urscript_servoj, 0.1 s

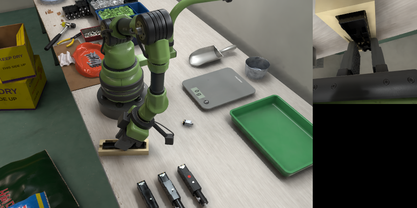R joints -3 58 127 -79 36 -1, 198 -77 41, -23 -50 -84, 91 -41 0, 22. Camera 755 -231 696, -67 32 -67, 43 90 -1
servoj([-0.0469, 1.0085, 2.2162, -1.3764, 0.6308, -0.0228])
rq_move(195)

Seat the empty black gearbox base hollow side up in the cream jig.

rq_move(157)
